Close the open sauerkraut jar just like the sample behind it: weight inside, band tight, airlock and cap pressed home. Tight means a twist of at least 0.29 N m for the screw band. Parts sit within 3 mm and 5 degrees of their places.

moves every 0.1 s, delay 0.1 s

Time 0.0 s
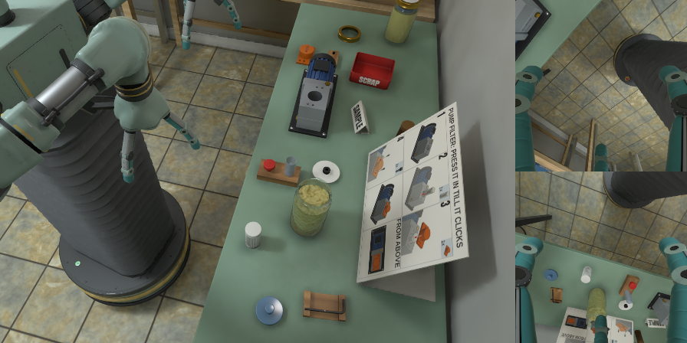C555 R455650368499600500542500591142t500418647i571541647m429541647e407607319 L473643457500600500458500409142t500582647i571459647m429459647e467610522

R498499500 L498499499
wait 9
B502502499
B508509495
B516518489
R503500501 L503500502 B525526483
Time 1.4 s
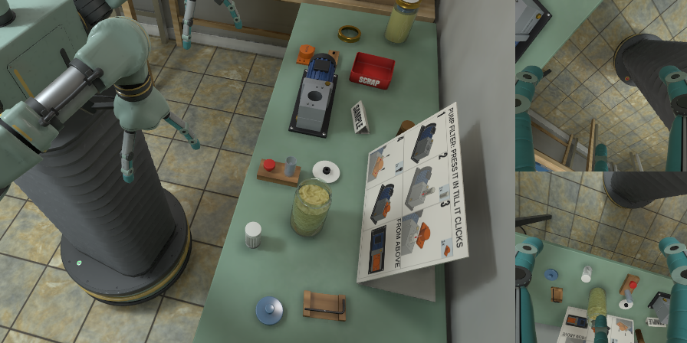C555 R455650368500600500543500590142t500418647i571541647m429541647e408607319 L473643457500600500457500410142t500582647i571459647m429459647e468610522

B533534478
B539541475
B544546471
B547549469
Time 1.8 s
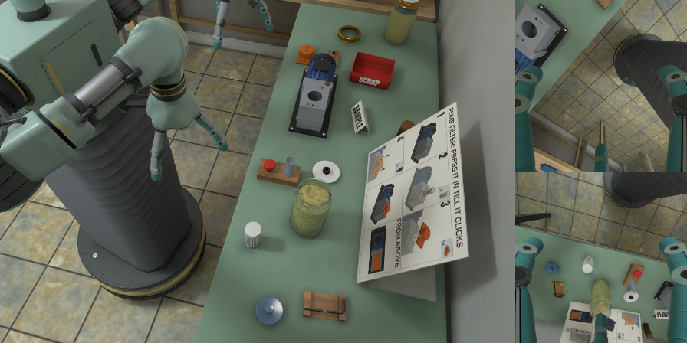C555 R472651369499600500549500587142t500418647i571541647m429541647e419607323 L496643457500600500451500413142t500582647i571459647m429459647e490610522

B549550468
B549550468
B547549469
B544546471
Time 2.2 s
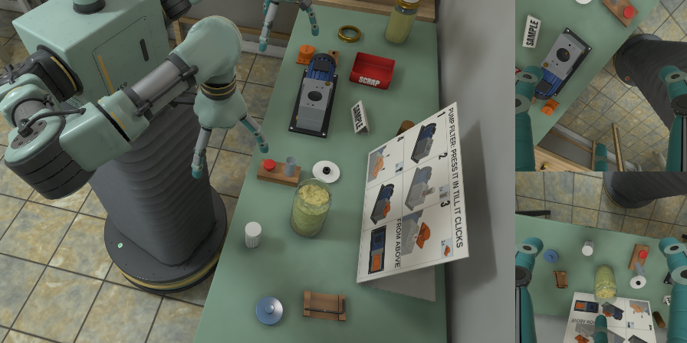C555 R492650369499600500556500583142t500418647i571541647m429541647e435607328 L524643455500600500444500417142t500582647i571459647m429459647e524610520

B539541474
B533535478
B526527483
B518519488
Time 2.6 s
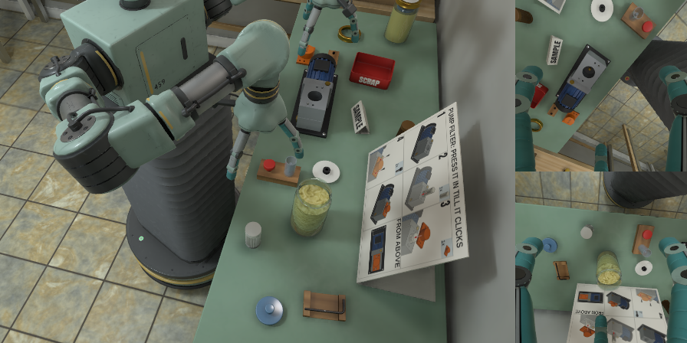C555 R507651368499600500561501579142t500418647i571541647m429541647e448607331 L545644452499600500438500421142t500582647i571459647m429459647e552609516

B509510494
hold
hold
hold
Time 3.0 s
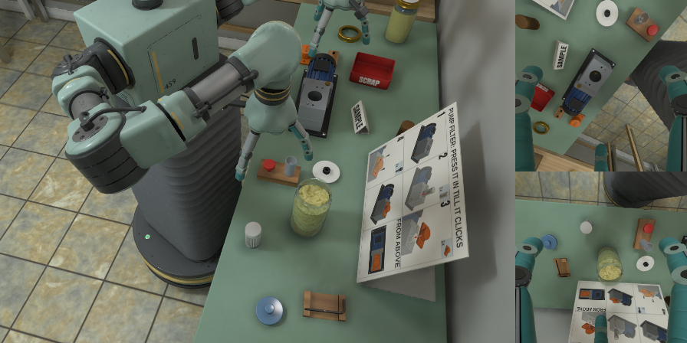C555 R512650368499600500563500578142t500418647i571541647m429541647e452607331 L551643450500600500437500423142t500582647i571459647m429459647e560609514

hold
hold
hold
hold
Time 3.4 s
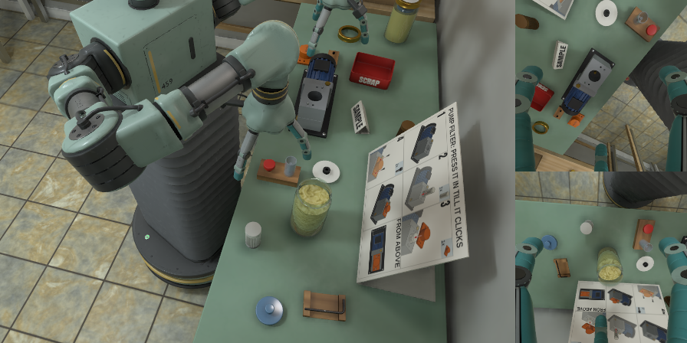C555 R511650368499600500563500578142t500418647i571541647m429541647e453607332 L550643450500600500437500423142t500582647i571459647m429459647e560610515

hold
hold
hold
hold
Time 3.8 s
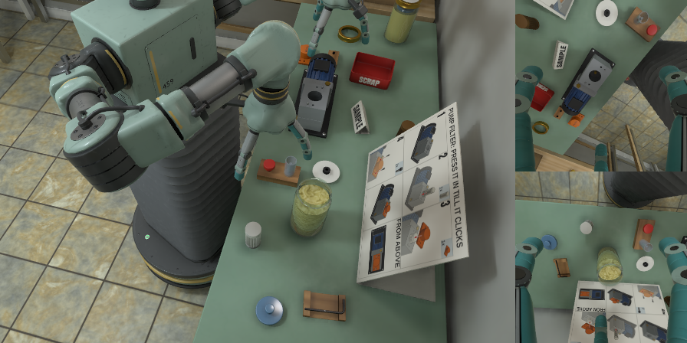C555 R511650368499600500563500578142t500418647i571541647m429541647e453607332 L550643450500600500437500423142t500582647i571459647m429459647e560610515

hold
R499504495t500502500i499499500m501499500
R499511489t500510500i492495500m508495500
R499521478t500512500i490494500m510494500
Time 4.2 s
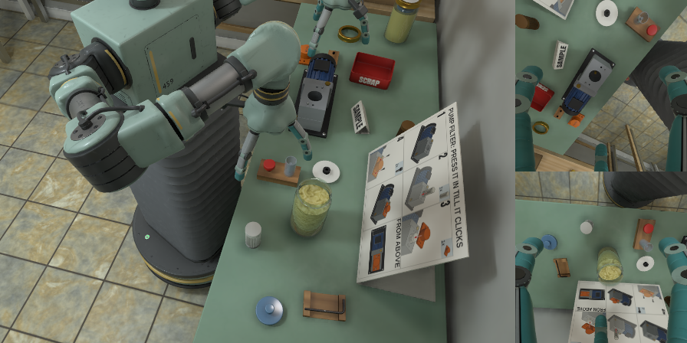C555 R511651367499600500563500578142t500419647i570540647m430540647e453607332 L551643450500600500437500423142t500582647i571459647m429459647e560610515

R500530468t500511500i490495500m510495500
R501539460t500507499i491495499m509495499
R502544455t500506500i491495500m509495500
R503548452t500505500i491495500m509495500
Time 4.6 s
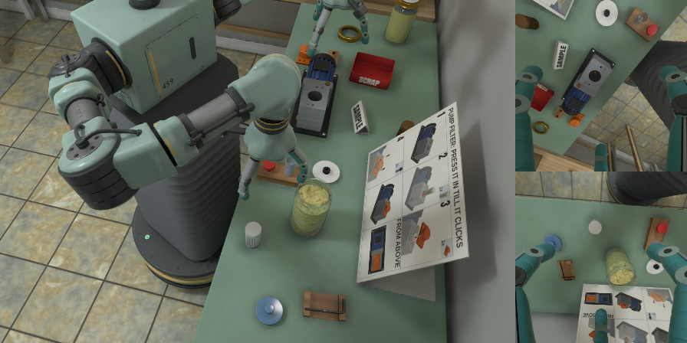C555 R512661357499600500563500578117t500433647i557533647m443533647e450613328 L550643450500600500437500423142t500582647i571459647m429459647e560610515

R502549451t500506500i490494500m510494500
R502550451t500507500i490494500m510494500
R502550452t500508500i490494500m510494500
R502549452t500508500i490494500m510494500
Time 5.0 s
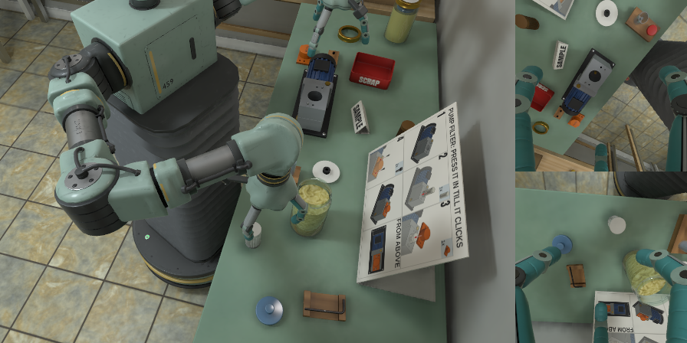C555 R513677342499600501563500578094t500440647i546526647m454526647e446623323 L550643450500600500437500423142t500582647i571459647m429459647e560610515

R502549452t500508500i490494500m510494500
R502549452t500508500i490494500m510494500
R502550453t500508500i489494500m511494500
R502550454t500511500i489494500m511494500
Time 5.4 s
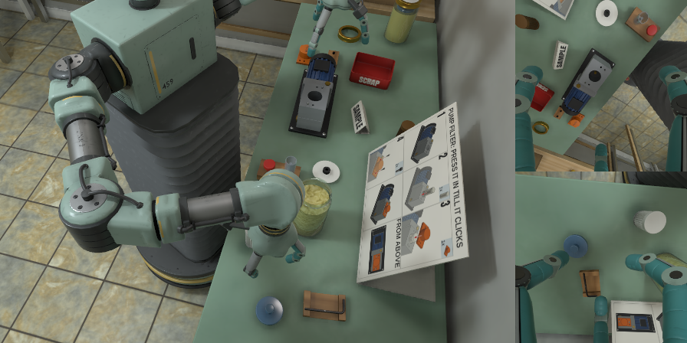C555 R514693326499600501563500578071t500450647i535520647m465520647e444633320 L550643450500600500437500423142t500582647i571459647m429459647e560610515

R502548458t500512500i489494500m511494500
R501543465t500512500i495497500m505497500
R500537474t500512500i495497500m505497500
R500527485t500512500
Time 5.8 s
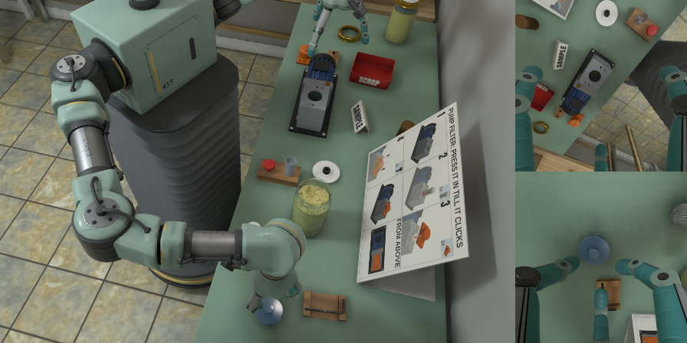C555 R515707314499600501563500578047t500462647i524514647m476514647e445642320 L550643450500600500437500423142t500582647i571459647m429459647e560610515

R500518493t500505499i490494497m510494497
R500509498t500503500i499500500m501500500
Rt500502500
Ri504502501m496502501
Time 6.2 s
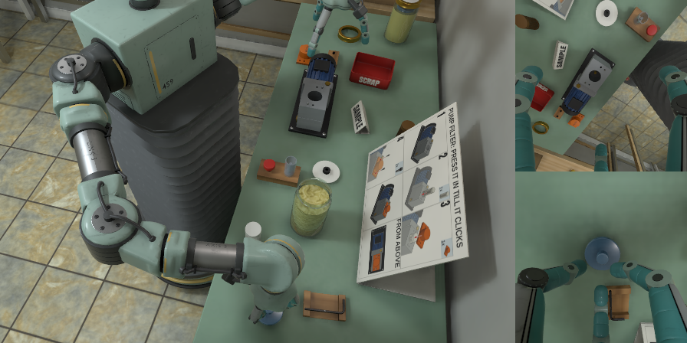C555 R516715310499600500563500578032t500472646i519511646m481511646e446646320 L550643450500600500437500423142t500582647i571459647m429459647e560610515

Rt500502500
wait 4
R497497501
hold
hold
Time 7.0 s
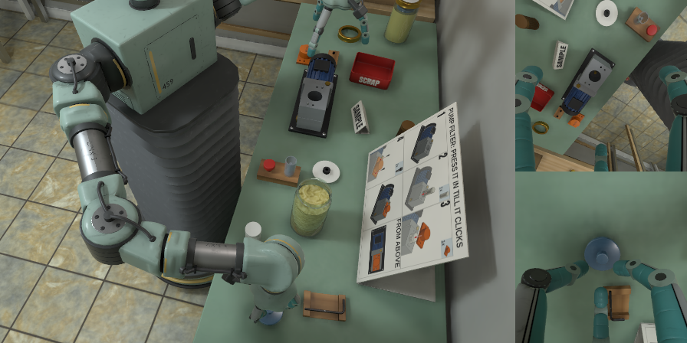C555 R516715310499600500563500578035t500474647i522513647m478513647e446647320 L550643450500600500437500423142t500582647i571459647m429459647e560610515

hold
hold
R499506501
R500514502
R500524502
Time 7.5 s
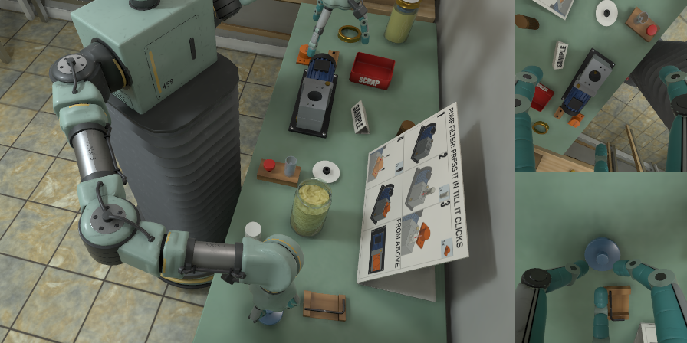C555 R515715310499600500563500578035t500474647i522513647m478513647e446647320 L550643450500600500437500423142t500582647i571459647m429459647e560610515

R500530502
R500530502
R499526501
R499517501
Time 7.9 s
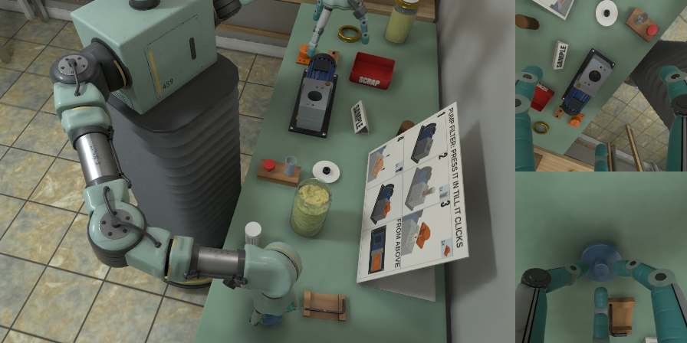C555 R516724311499600500563500578035t500474647i522513647m478513647e447652321 L550643450500600500437500423142t500582647i571459647m429459647e560610515

R499510500
hold
hold
hold
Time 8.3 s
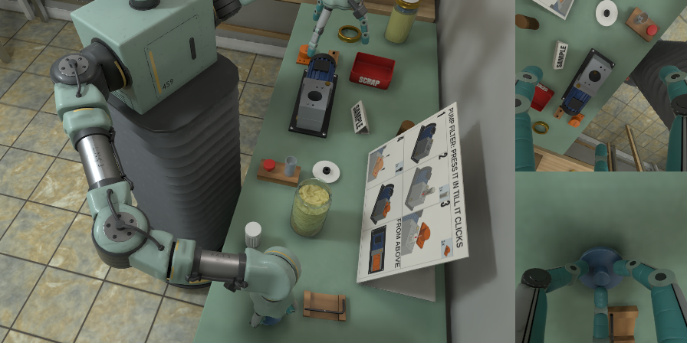C555 R516728311499600500563500578035t500474647i522513647m478513647e447655322 L550643450500600500437500423142t500582647i571459647m429459647e560610515

Rt500504500i496498500m504498500
R498499501t500505500
Rt500505500i495498500m505498500
Rt500505500i495497500m505497500
Rt500503500i498499500m502499500
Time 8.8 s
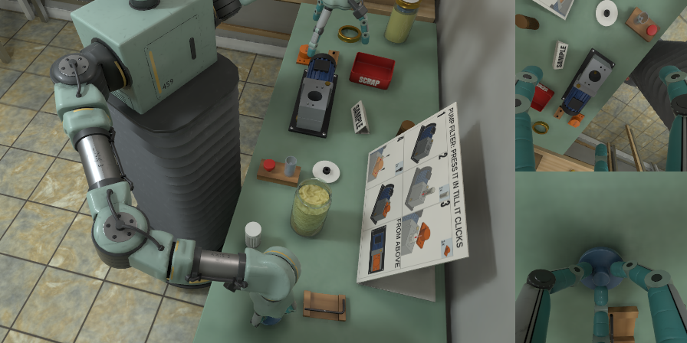C555 R516728311499600500563500578027t500479647i519511647m481511647e447655322 L550643450500600500437500423142t500582647i571459647m429459647e560610515

Rt500506498i493495497m507495497
Rt500512495i485491492m515491492
Rt500514493i482489489m519489489
R499497500t500507497i490495495m510495495
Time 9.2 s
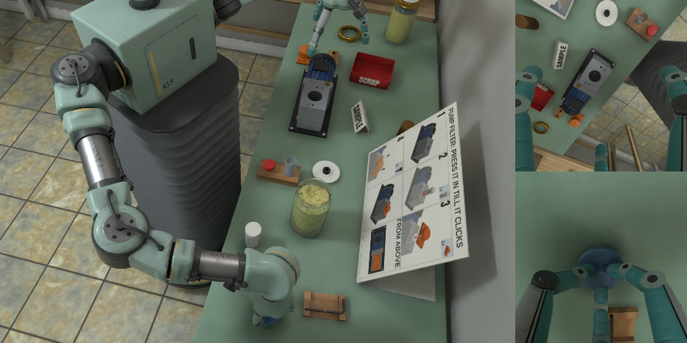C555 R516729311499600500563500578017t500484646i514508646m486508646e447655322 L550643450500600500437500423142t500582647i571459647m429459647e560610515

R500490501i491496496m509495496
R501482504i492496496m508495496
R504469512
R507459521t500506497
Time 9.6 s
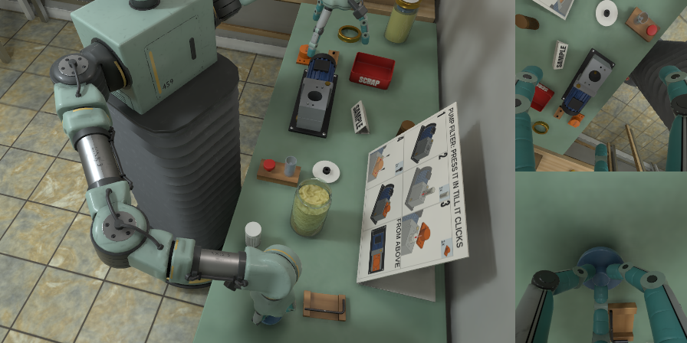C555 R516726311500600500563500578017t500484646i514508646m486508646e447654321 L550643450500600500437500423142t500582647i571459647m429459647e560610515

R512450532t500507497m509495495
R515447540i491495495m510495495
R517447545
R519448547
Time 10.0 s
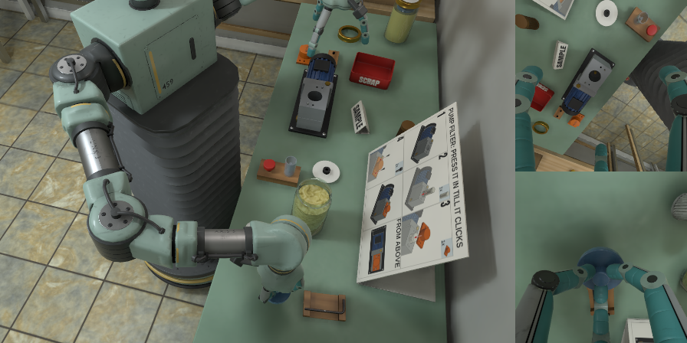C555 R520711321500600500563500578017t500483646i514508646m486508646e449646322 L550643450500600500437500423142t500582647i571459647m429459647e560610515

R520448548500500500500
R520449549
R519451550
R519453551
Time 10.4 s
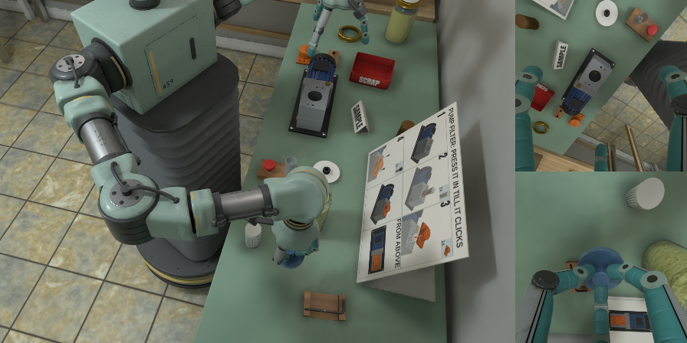C555 R527695336500600500563500578017t500483646i514508646m486508646e456637325 L550643450500600500437500423142t500582647i571459647m429459647e560610515

R520457553
R522462556
R523472558
R523483557
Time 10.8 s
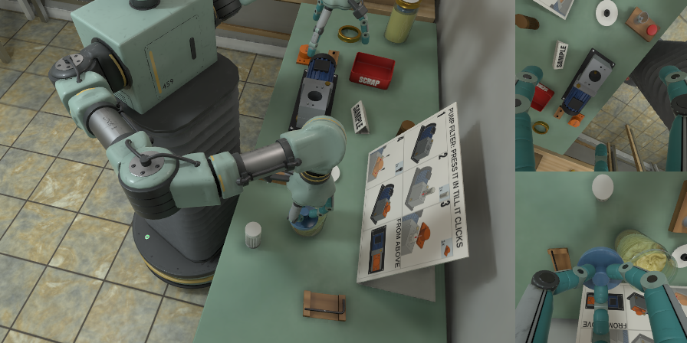C555 R534682353500600500563500578017t500483646i514508646m486508646e465628333 L550643450500600500437500423142t500582647i571459647m429459647e560610515

R520496549
R515506538
R508511524
R503512512
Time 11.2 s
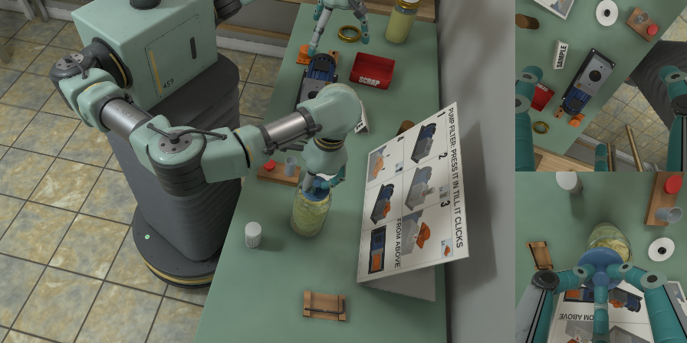C555 R541681368499600500563501578017t500483646i514508646m486508646e475626342 L551643450500600500437500423142t500582647i571459647m429459647e560610515

R500508504
hold
hold
hold
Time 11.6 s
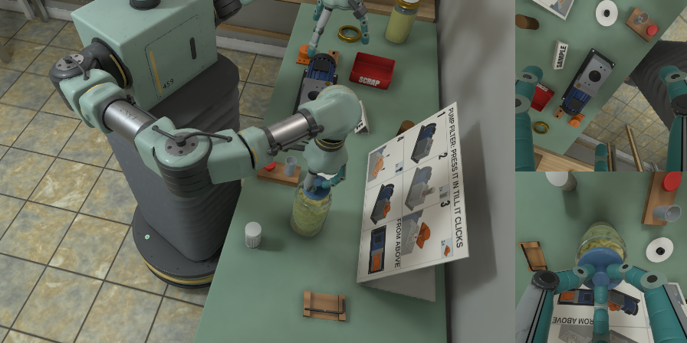C555 R542684370500600500563500578017t500483646i514508646m486508646e476628343 L550643450500600500437500423142t500582647i571459647m429459647e560609515

hold
R498500501
R497502501
R497508501
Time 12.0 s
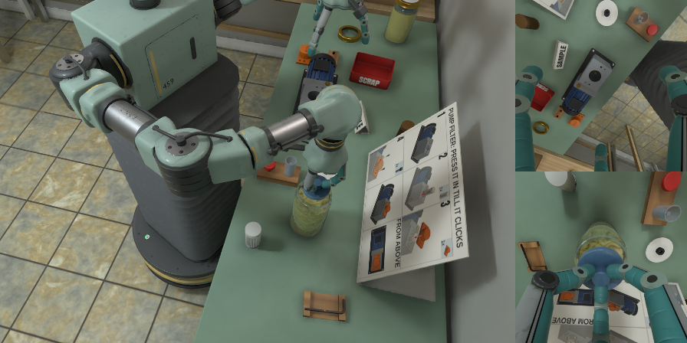C555 R542684370500600500563500578017t500483646i514508646m486508646e477629343 L550643450500600500437500423142t500582647i571459647m429459647e560610515

R497513501
R498516500
R498515500
R499511499
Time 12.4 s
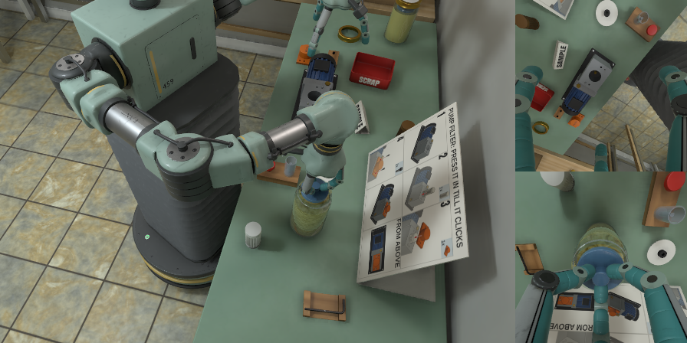C555 R541688371499600500563500578017t500483646i514508646m486508646e477631342 L550643450500600500437500423142t500582647i571459647m429459647e560610515

R498508500
hold
hold
hold
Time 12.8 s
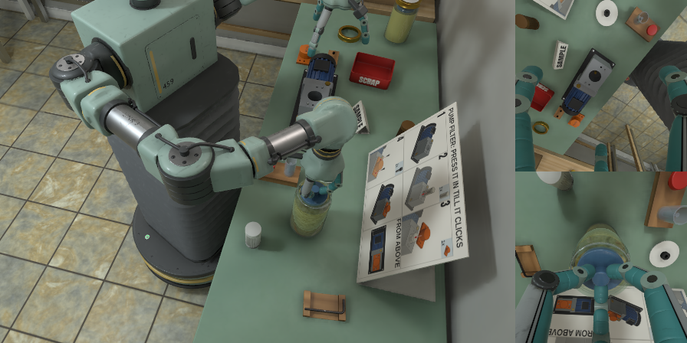C555 R542691370499600500563500578017t500483646i514508646m486508646e477634342 L550643450500600500437500423142t500582647i571459647m429459647e560610515

hold
hold
hold
R498498499
Ri492495496m509494495
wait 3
R499502500
R499505501
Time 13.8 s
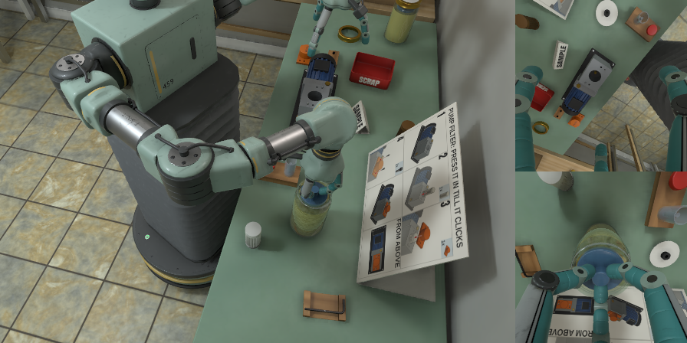C555 R541691370500600500563500578017t500483646i514508646m486508646e477634342 L550643450500600500437500423142t500582647i571459647m429459647e560610515

R499507501
R499507501t500506497i494497497m507496496
Rt500502499i498499499m502499499
R498502500t500499500i501500500m499500500
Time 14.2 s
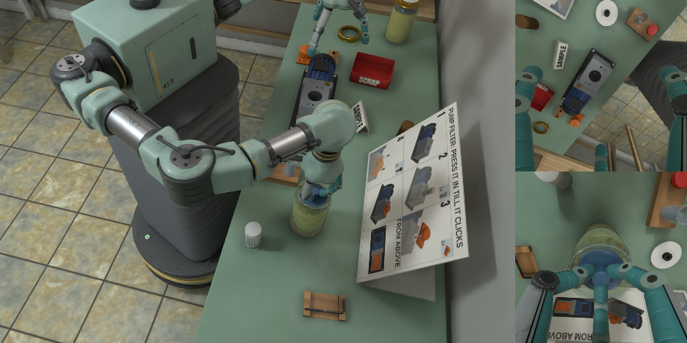C555 R542694370500600500563500578017t500483646i514508646m486508646e477635342 L550643450500600500437500423142t500582647i571459647m429459647e560610515

Rt500498500i502501500m498501500
Rt500498500
hold
Ri501501500m499501500
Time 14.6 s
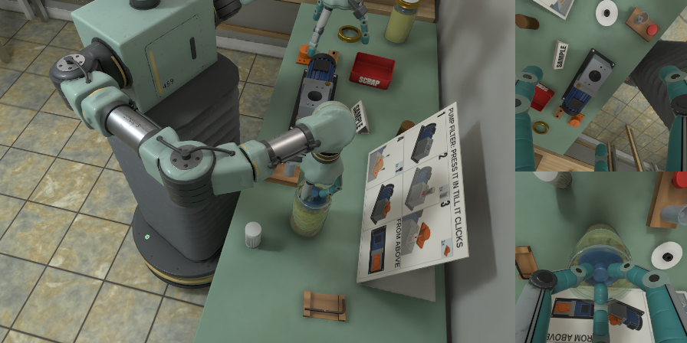C555 R542694370500600500563500578021t500481646i516509646m484509646e477636342 L550643450500600500437500423142t500582647i571459647m429459647e560609515

R498497500t500499500m499501500
R498494500
R498490500
R498486500i501501500
R498484500t500499501i501501501m499500501
R498483500
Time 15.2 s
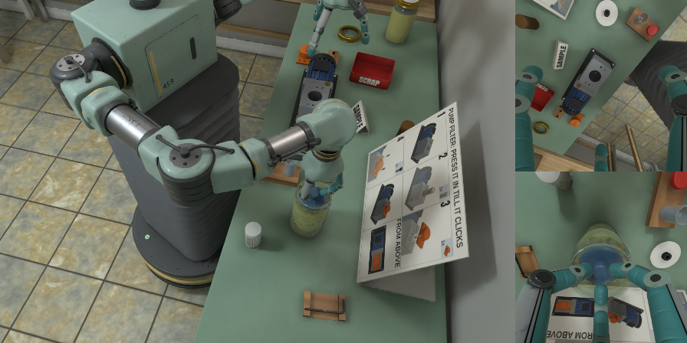C555 R542693370500600500563500578024t500480646i517509646m483510646e477634342 L550643450500600500437500423142t500582647i571459647m429459647e560610515

R498485500
R498488500
hold
hold
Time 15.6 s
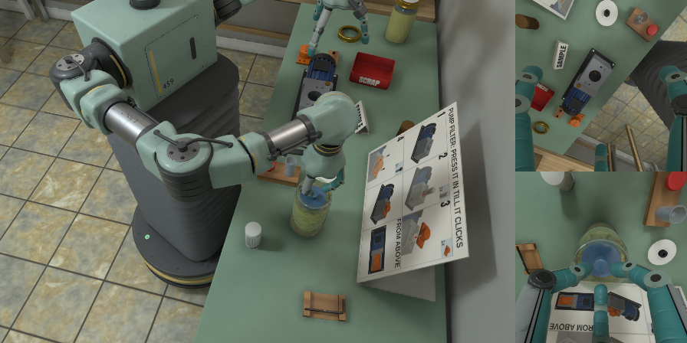C555 R542688370500600500563500578026t500479647i518510647m482510647e476631342 L550643450500600500437500423142t500582647i571459647m429459647e560610515

hold
hold
R493493499 L499505496t500492500i493504500m507504500
R486487498 L500513492t500488500i489506500m511506500
R471481494 L501527485t500489500i490506500m510506500
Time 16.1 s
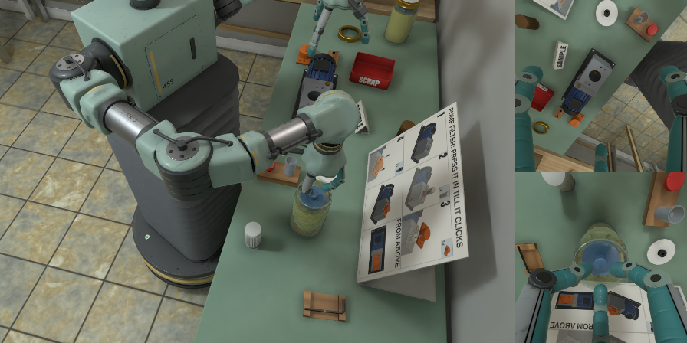C555 R541687370499600500563500578026t500479647i518510647m482510647e476631342 L550643450500600500437500423142t500582647i571459647m429459647e560610515

R456479490 L502538479t500491500i491505500m509505500
R441480486 L504548474t500494500i490506500m510506500
R433481484 L505554471t500495500i490506500m510506500
R428483484 L506558469t500495500i491506500m509505500
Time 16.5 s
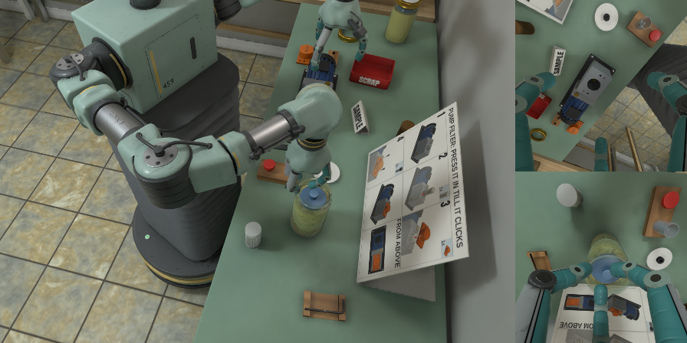C555 R530681368500600500563500577026t500479647i518510647m482510647e468627335 L552654444500600500437500423116t500567647i557467647m443467647e564615510

R426484484 L505560468t500493500i490506500m510506500
R426486485 L505560468t500492500i490506500m510506500
R429487486 L505560467t500492500i490505500m510506500
R437490487 L505560467t500492499i490506495m510506495
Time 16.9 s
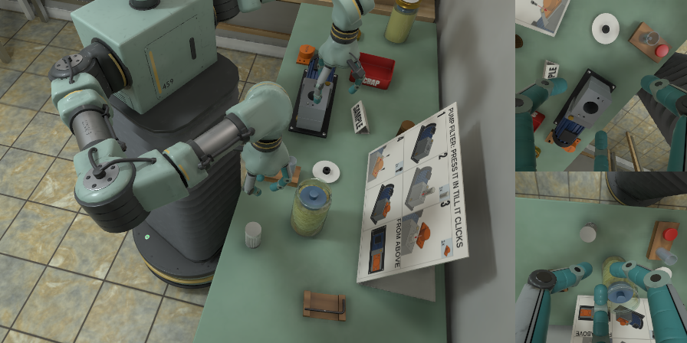C555 R508676363500600500563500578026t500479647i518510647m482510647e449625324 L554673434500600501437500423093t500559647i545474647m455474647e568625502

R447492489 L505561467t500492500i490506491m510506491
R462494492 L505561468t500491500i489506488m511506488
R474495495 L505562470t500489496i490506490m510506490
L506561472t500488493i490505494m510505494
